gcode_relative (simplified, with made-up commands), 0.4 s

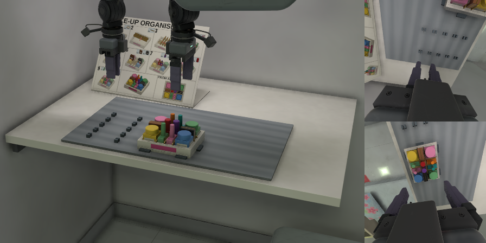R 210 76 220, 0 0 -100, 89 -46 0, 94. L 431 269 172, -1 0 -100, -89 46 1, 24. Base. Camera -1319 312 767, 90 -14 -40, -14 -99 3

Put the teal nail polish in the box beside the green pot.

T1 G91 G1 X-1.2 Y0.2 Z1.8
